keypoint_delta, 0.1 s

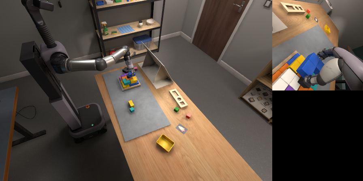R -52 850 945, 0 100 -1, 36 -1 -93, 54, tips 13 7 105, 20 73 105, 5 73 105, -9 36 46. Base. Camera 1820, -1 76 65, 100 1 0

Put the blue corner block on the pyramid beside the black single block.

R499501499505500487495500515t502528495i499485499m500485497r500500500 B500500500
